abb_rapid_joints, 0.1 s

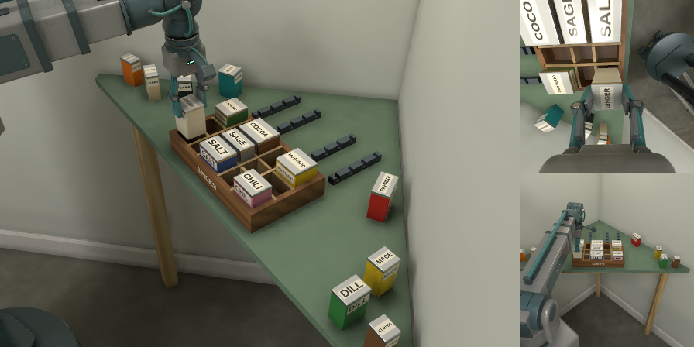R joints -33 95 45 52 0 -95 79, 515 303 122, 0 0 -100, -72 -70 0, 44. Torso joints 630. Camera 782 -543 711, -11 74 -66, 99 14 0
MoveAbsJ [-33.1,95.1,45.2,52.3,-0.2,-95.2,79.1], vmax, fine, tool0;
g_MoveTo 44.0;
Set_torso [630.0];

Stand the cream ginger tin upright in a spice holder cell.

MoveAbsJ [-33.1,95.1,44.6,51.7,-0.2,-95.2,79.0], vmax, fine, tool0;
g_MoveTo 34.2;
